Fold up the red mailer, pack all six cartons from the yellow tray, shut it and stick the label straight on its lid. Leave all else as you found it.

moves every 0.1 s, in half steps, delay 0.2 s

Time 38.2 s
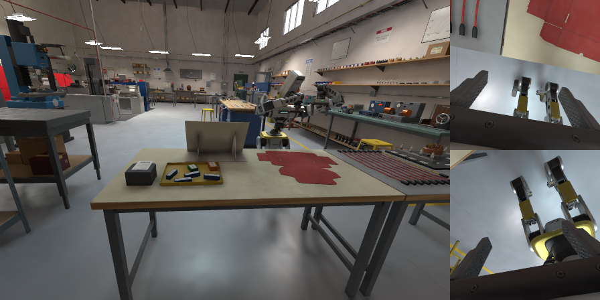C519 R658565671508595529402502520110e587532636 L693548636501599485400500492110e751519679

R520460552543542503500e478474507
R525452548547548505500e475472509
R530444545552554506500e473472511
R536434539556558508500e472470512
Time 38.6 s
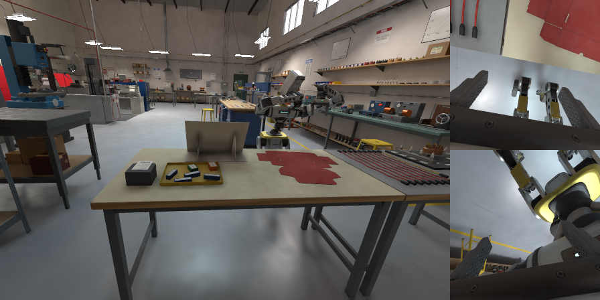C519 R663555684522579557417485554110e582526637 L693548636501599485400500492110e751519679

R531428535561556512500e469476511
R526426531567552513500e462488508
R522424522572552514500e460496508
R523422506575554519500e457498507
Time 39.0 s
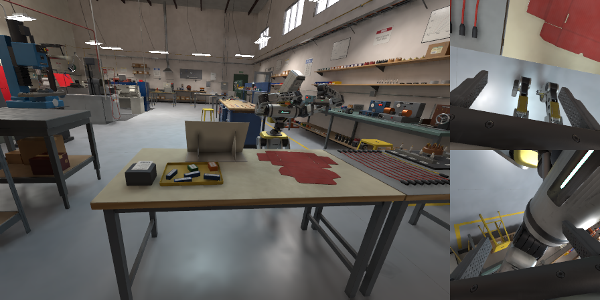C519 R670541690542555573443454568110e576520640 L693548636501599485400500492110e751518679

R527422489580556523500e458496509
R528426469585556527500e457496512
R526434449588556530500e456498513
R524448431589558532500e454500514
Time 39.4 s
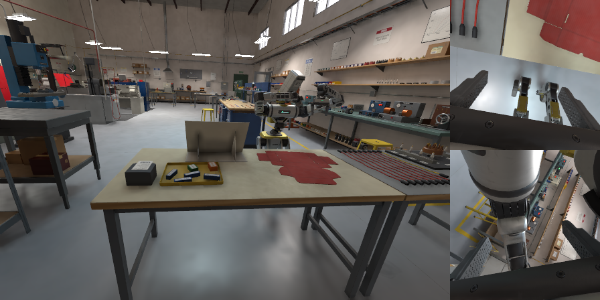C519 R675524688568518571480411542110e566519642 L693548636501599485400500492110e751518679

R519464417592558533500e455500516
R511484406595558535500e456500517
R500506396598558535500e456500520
R489528394598556535500
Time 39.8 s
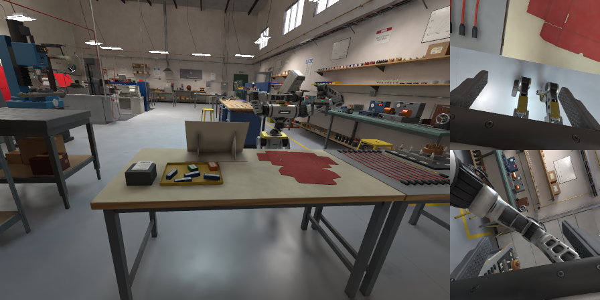C519 R679516670592498539509404474110e556519646 L693548636501599485400500492110e751518679

R483534384588560530500
R479524367569566524500
R468518362555568521500e480498513
R452524371552566520500e483498511
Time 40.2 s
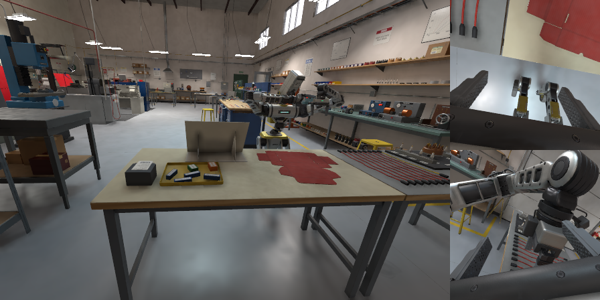C519 R675522644600507494499444417110e548519650 L693548636501599485400500492110e751518679

R436530386554564519500e482498512
R427536405553562518500e484498513
R417540423550560517500e484498513
R412542441548556518500e486496512
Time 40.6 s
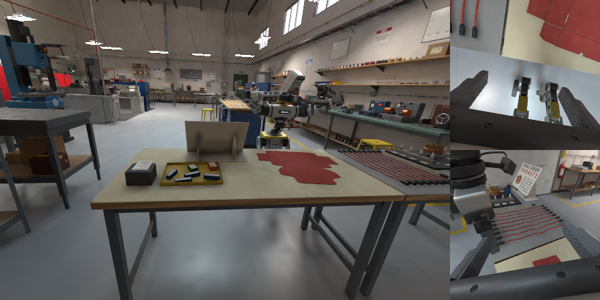C519 R662529619584532456461478411110e544519653 L693548636501599485400500492110e751519679

R408542460548554518500e486496512
R410542476547550517500e488498511
R411538490544546516500e488498511
R413534503543542517500e489498509
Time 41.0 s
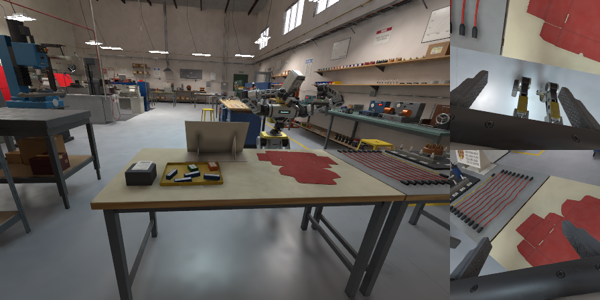C519 R641539610557560444428502430110e541519656 L693548636501599485400500492110e751518679

R416530515540540517500e491498511
R422524521537536516500e492498510
R428518526534532518500e493498507
R433512530531528518500e493498507
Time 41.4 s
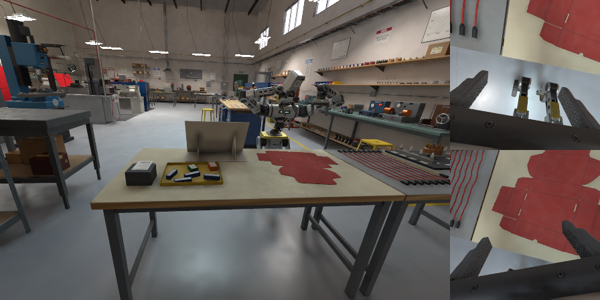C519 R623546613532582453410511458110e538519659 L693548636501599485400500492110e751519679

R440510533529524514500e493500507
R446506531526520514500e494500506
R452502529522518514500e496498505
R458500528518516512500e495500503
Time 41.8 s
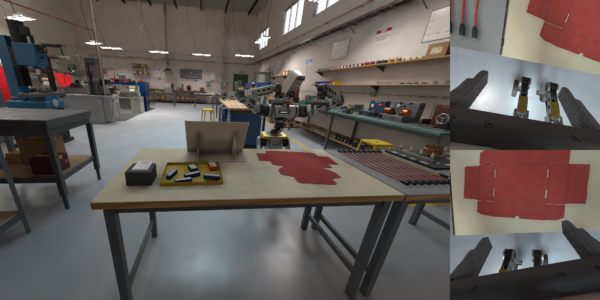C519 R609548621515594469403508478110e536519660 L693548636501599485400500492110e751519679

R465500526517514511500
R471500522516510509500
R478498517512508507500
R483498514508506504500
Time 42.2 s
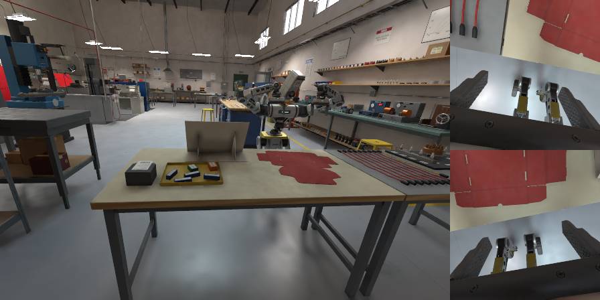C519 R601548627505598480401502489110e535519661 L693548636501599485400500492110e751518679

R488498508505504504500
R495500503
hold
R500500500
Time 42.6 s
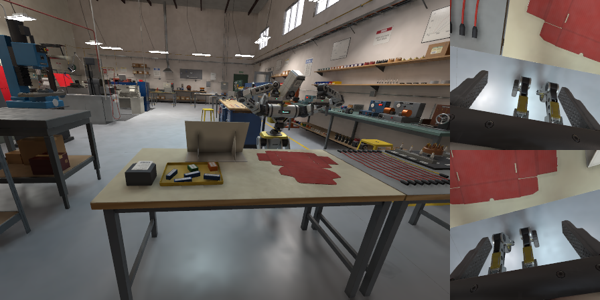C519 R598548629501599484400500492110e535518662 L693548636501599485400500492110e751518679

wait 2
R491528458493502500460 L498530453493500500460
R480558417487502499460 L495558407486502500460
R477572400486502500460 L493570389486504500460
R477568405483504499460 L495566392484504498460e482524462
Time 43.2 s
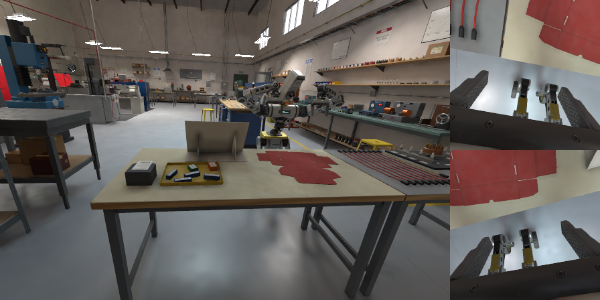C519 R597552623501598481400500493077e534522661 L693552630501598481400500492080e750521675

R478566406483504499460 L495566392483504499460e479524461
R476568403484504498470 L494566391483504499471e478532460
R478568402483504499500 L494568391483504499500e472532458
R479566404483504499500 L495566392483504499500e471532460
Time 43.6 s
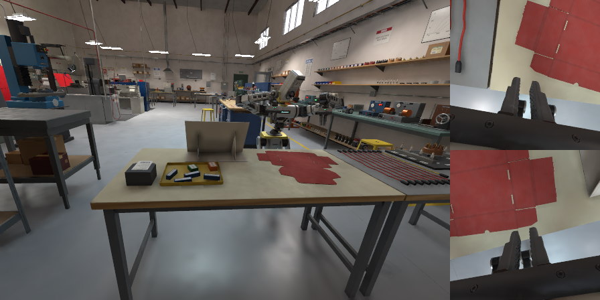C519 R592567602501595470400499496000e533530657 L691567606501595470400499496001e745527666

R479566404483504499500 L495564392483504499500e468538459
R478568402483502499500 L494566391483504499500e459536457
R478568402483502499500 L494568391483504499500
R477566405483504499500 L494566391481502501500
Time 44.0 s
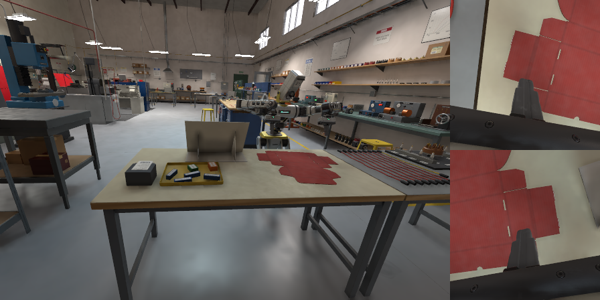C519 R586582580500591459400499499000e536537653 L690581582500591459400499499000e736535657

R479566404482504498500e528532474 L494566391481502501500
R480568405482504498500 L495566395483504499500
R482578423486502500500 L495578410484504498500
R489590445490502499500 L494590430487502499500
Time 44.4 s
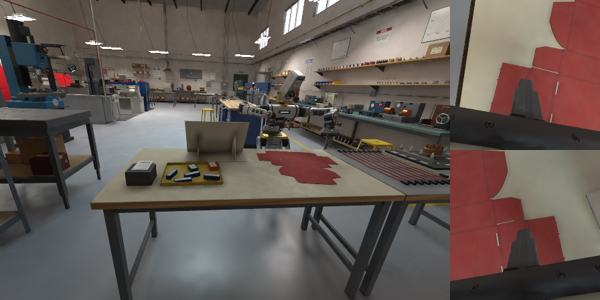C519 R581597559499586448400500502000e542545646 L688596558499586449400499501000e723546648

R497586473 L497590463
R503572501 L496578498498500501500
R503540529509498499500e494508502 L496546537510498501500e516504506
R505514550522494500500e487490506 L495516568522496500500
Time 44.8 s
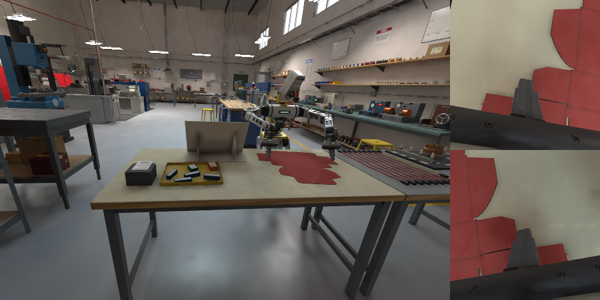C519 R579617550498583444400500503000e547555643 L687617547498583444400500503000e713559645

R508500559527494501500e489488505 L503500580526494499500
R518502560527494501500e492490506 L509502578527494501500
R526502557526496499500e498490501 L517502575527496501500
R529502558524496501500 L526502574527496501500
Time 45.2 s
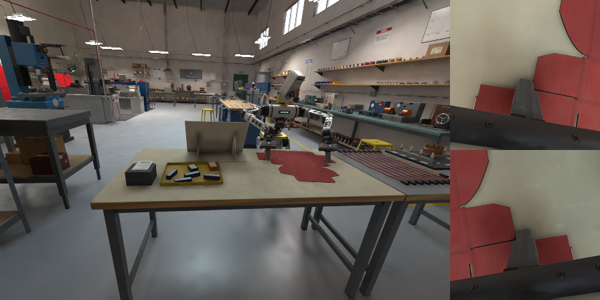C519 R580619561500590457400500499000e545553645 L687619561500590456400500500000e721554647

R531502554524496501500 L529502572526494502500
R529504550524496501500 L528502568523496502500
R528504549520496501500 L527504566522496500500
R527502547517496501500 L525502563517496501500
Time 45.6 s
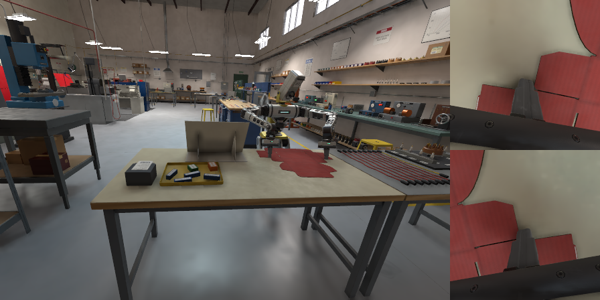C519 R587619573501597474400500496000e545551644 L693619576501596474400500496000e731552651

R526502545510496501500 L522500558510496501500
R523502542503496501500e491492504 L522500555506496501500
R521502542503496501500e489490505 L521500553
R518502538e490496507 L518502548500498500500
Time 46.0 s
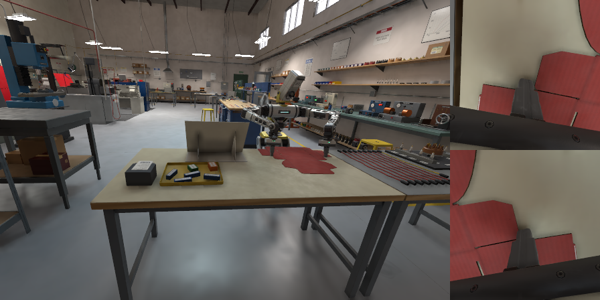C519 R593620583501599484400500493000e545550644 L698620590501599484400500493000e740551657

R512502533500498500500e490496507 L513502544500496500500e517498518
R508496530 L507494539
R504460524502498499500 L503458529
R503422522503498501500 L497422524503500501500
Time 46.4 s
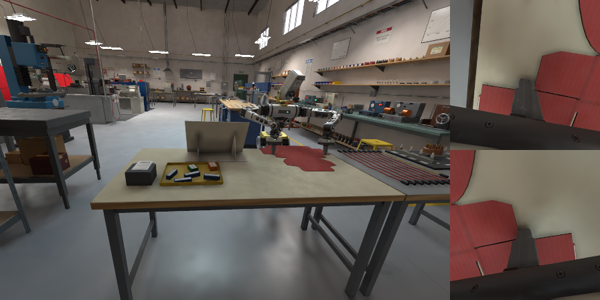C519 R596620591501599484400500491000e542549646 L702620600502599484400500491000e747549663

R506414542503500501500 L483414540504500499500
R512424564506500501500 L473424561506500501500
R514428575506500501500 L470428570506500501500e511464519
R515428577506500501500 L469430572507500500500e506462516
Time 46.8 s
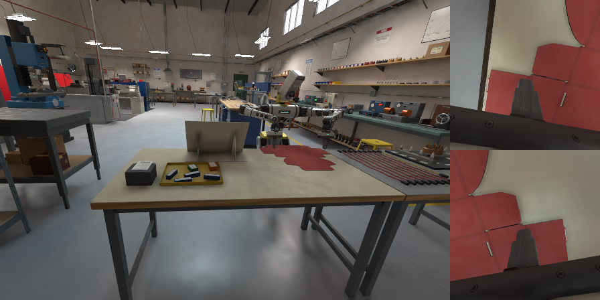C519 R598604599501599486400500490000e538542649 L700604609501599486400500490000e751543668

R515430577507500500500e488462518 L469430572507500500500e506466516
R515430577507500500500 L469430572506500501500e503466515
R515428577506500501500 L467428573506500501500
R515434572506500501500 L471434568506500501500
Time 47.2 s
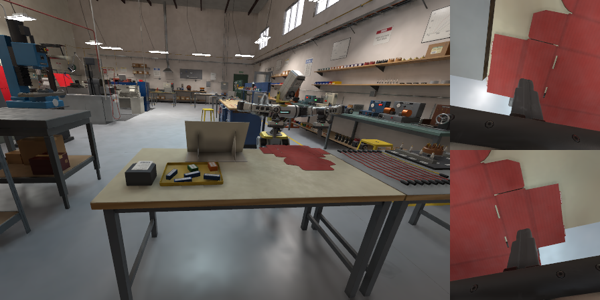C519 R601589616501600490400500490000e536534653 L693589625501599490400500490000e752534672

R508460545 L482460541506500501500
hold
R502500499 L497500499
R502500499
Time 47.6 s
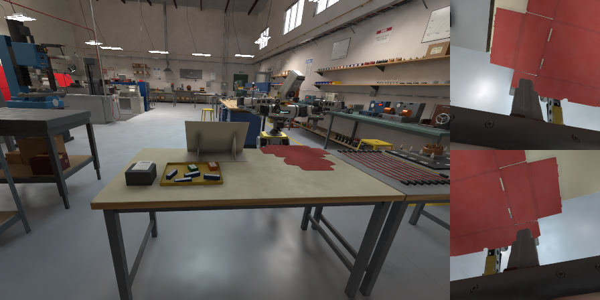C519 R603577628500600492401499490000e535530655 L689577636501600492400500491000e752530673

hold
hold
R534530508494500499540 L511502481509468518540
R568562515486500497540 L523504463519436535540
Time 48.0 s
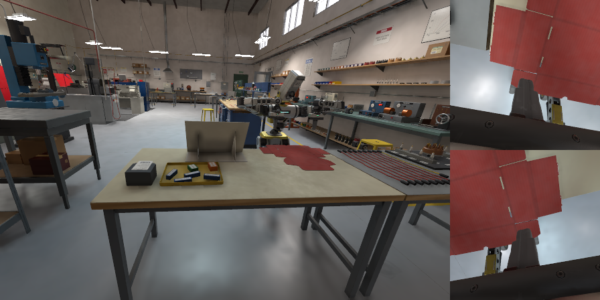C519 R604578628500600493401500490000e535530655 L688577636501600493400500490000e752530673

R582574518482500498540 L532506457522424540540
R580572519482500498540e568508454 L529504457522424540540
R580572519482500498540e578510455 L527504453521426542540e523522528
R579572517482500498512e585516455 L528504452521426542534
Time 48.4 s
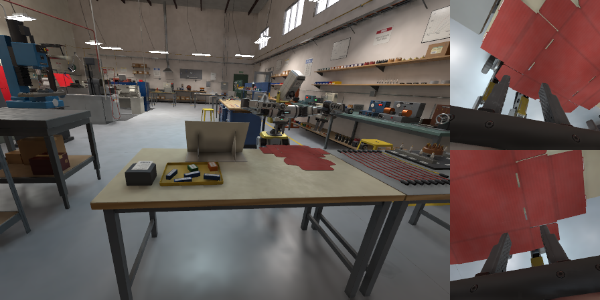C519 R620592631501598481401499490076e547532645 L694578627473596502423480440076e757537678

R579572517483500497500 L530502451522426540500
R573574516483500497500 L529502449522426540500
R547576509489500498500 L528502448522426540500
R523572502493500497500 L525502447521424542500
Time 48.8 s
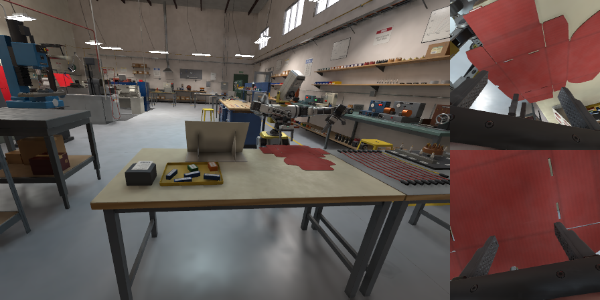C519 R637609635502595469400499490088e568538636 L700579616445583494476478406110e761542684

R506552498 L519506446521424542500
R502528499 L517510443523428542500
R499516498 L512518439534440547500
R499518498 L503524433544454555500e483518463
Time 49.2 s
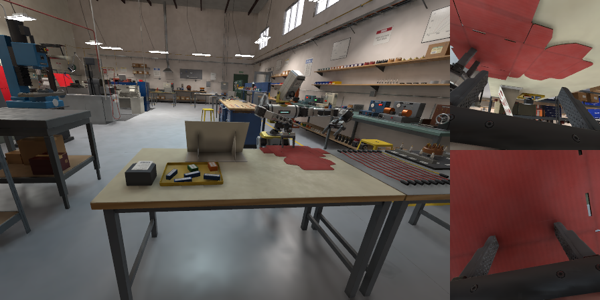C519 R640620635504594466400500490087e572545634 L705581602429563469541502409110e764547689

L493530428547460560500e473534446
L484534426548462561500e469564446
L480540427548464561500e462582451
L473540427546466558500e453586452
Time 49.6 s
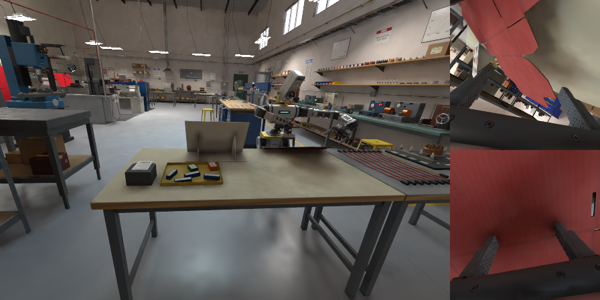C519 R640621635504594465400500490088e573547634 L703588586415540465553556436110e759556678

L446538430532476541500e444580453
L420536438516486520500e437570453
L402532443
L402528450500498500460
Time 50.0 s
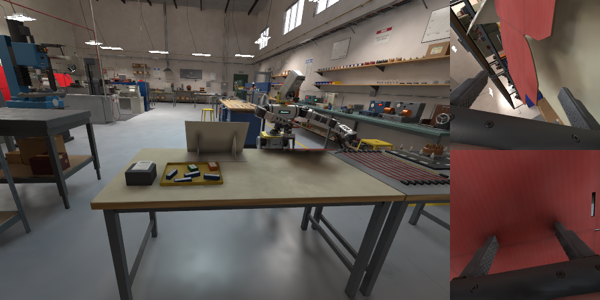C519 R640622635504594466400500490088e573547634 L692595573413526459544579458110e746573668

L437516470499500498460
L479506490499500498460
L499498498497500499460
L498498501497500499462
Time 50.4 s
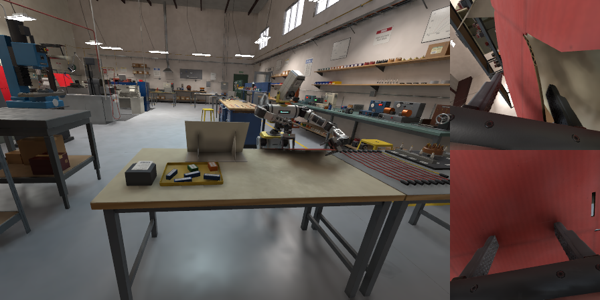C519 R640622635504594466400500490087e573547634 L678599567413526458544580459058e737576660

L498500501500500500500
L500502500502500499497
hold
L500500500
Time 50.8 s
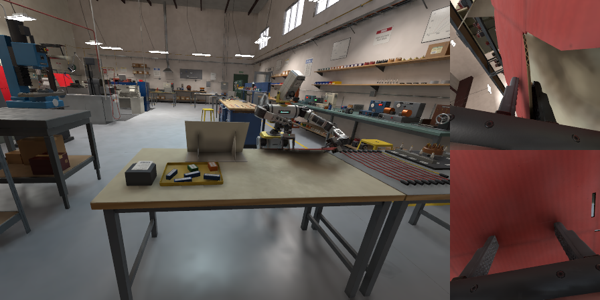C519 R640622635504594466401500490088e573547634 L678599567413526458544580458018e737576661

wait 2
R498484497493500500500
R500466493484500498500e506472501 L500500500500500500505
R505460475473492496500
R509468456465482495522 L500500500499500498496
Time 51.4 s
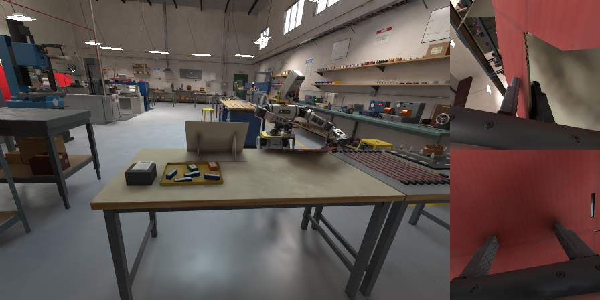C519 R640619635504593462401500490088e573544634 L678599567413526458544580458018e737576661

R512482442458476492500
R512498442457474490500 L500500500500500500493
R508516461468482492500 L500496507496504501500
R503530483485492496500 L499496513493508500500
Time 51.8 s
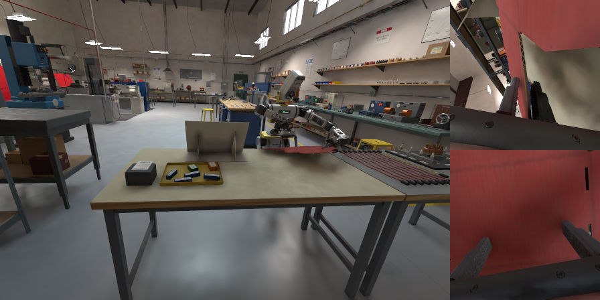C519 R642614625515578440403500476110e571543635 L678599567413526458544579458015e737576661

R501534494494498499500e508524497 L498494516491508501500
R501538497e508520497 L498488518487510499500
R501534497e502518499 L496466537470522491500
L493444555453534483500
